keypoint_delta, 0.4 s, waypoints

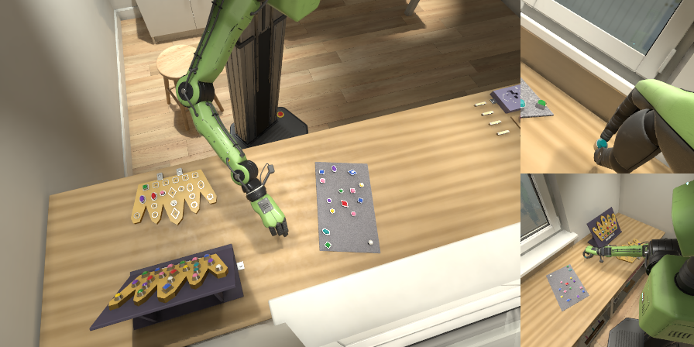R 70 819 176, 31 86 -41, 42 -51 -75, 4, tips 15 34 124, 16 60 126, 7 46 63, -10 43 56. Base. Camera 882, 0 91 42, 100 0 0

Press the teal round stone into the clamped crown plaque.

R409496508507504522508511531t501505499i500496499m500499503r500499502 B500500500
